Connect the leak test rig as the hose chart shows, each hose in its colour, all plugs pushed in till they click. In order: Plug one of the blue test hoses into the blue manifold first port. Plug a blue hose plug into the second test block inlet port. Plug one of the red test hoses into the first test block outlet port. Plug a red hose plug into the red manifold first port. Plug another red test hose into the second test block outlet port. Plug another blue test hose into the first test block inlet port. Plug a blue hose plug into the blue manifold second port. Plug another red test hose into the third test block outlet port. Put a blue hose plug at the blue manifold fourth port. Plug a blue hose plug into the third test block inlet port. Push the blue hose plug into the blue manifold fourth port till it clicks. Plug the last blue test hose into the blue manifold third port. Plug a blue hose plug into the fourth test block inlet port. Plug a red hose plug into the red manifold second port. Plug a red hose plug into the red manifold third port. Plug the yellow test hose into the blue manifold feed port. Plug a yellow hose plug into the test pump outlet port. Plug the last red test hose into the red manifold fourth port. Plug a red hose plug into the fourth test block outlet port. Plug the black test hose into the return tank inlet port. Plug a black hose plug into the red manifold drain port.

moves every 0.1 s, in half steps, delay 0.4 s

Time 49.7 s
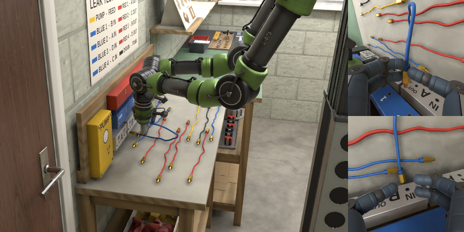C523 R467669625474594479481474405024t500479629i512520630m488520631e562595609 L477658595514571569477570433004t500511626i512490631m488489630e544595518

hold
hold
hold
R512498497
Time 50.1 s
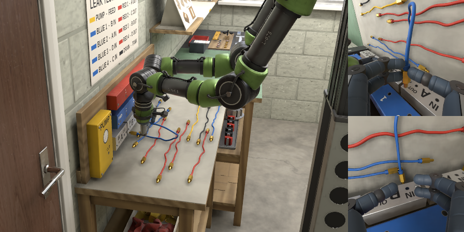C523 R468668625475594479481474405024t500479629i512520630m488520631e564596609 L477658595514571569477570433004t500511626i512490631m488489630e544595519

R527496494499498502500
R554492491
R581486489498496504500
R607480490496494505500
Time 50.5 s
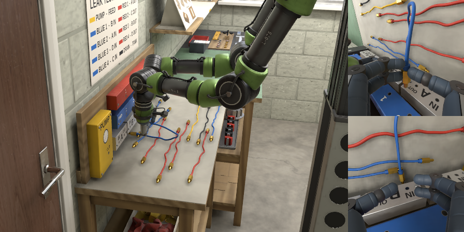C523 R468667625475594479481474405024t500479629i512520630m488520631e564596609 L477658595514571569477570433004t500511626i512490631m488489630e544595518

R626474492495494507500 L502498501
R636470498495494507500 L499496506
R637468507496494505500 L494496519
R635462511496492505500 L488496538500498500500
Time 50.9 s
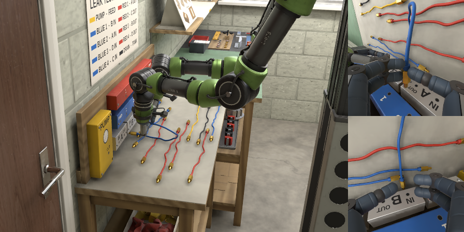C523 R477666624474594478483473405024t500479629i512520630m488520631e572599608 L477658595514571569477570433004t500511626i512490631m488489630e544595518

R631454514 L482498557
R626444522497494503500 L473498573499498497500
R617434531497494503500 L466498577499496497500
R609426545497494503500 L464498567
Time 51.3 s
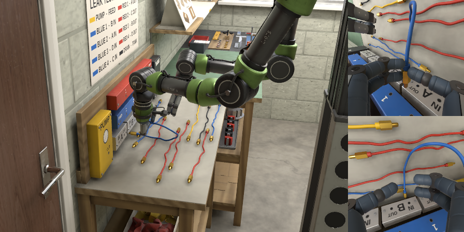C523 R500661624471592475488470405024t500479629i512520630m488520631e596603605 L476658596514571569477571433004t500511626i512490631m488489630e543594519

R601418553497496503500 L466498548
R591412561497496503500 L471496527
R580408567 L478496510
R568404575
